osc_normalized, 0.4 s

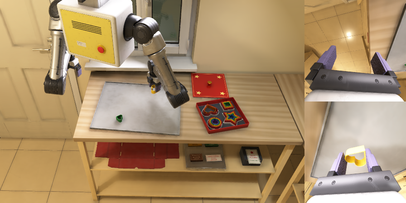R 252 -194 86, 0 0 -100, -47 -88 0, 51. L 111 324 148, 0 0 -100, 0 -100 0, 94. Base. Camera -1067 -747 1319, 66 29 -69, 40 -92 0

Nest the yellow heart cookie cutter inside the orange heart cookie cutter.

[0.000, -0.326, 0.005, -0.001, -0.001, 0.432, -0.03, 0.000, 0.000, 0.000, 0.000, 0.000, 0.000, -1.00, 0.000, 0.000, 0.000]
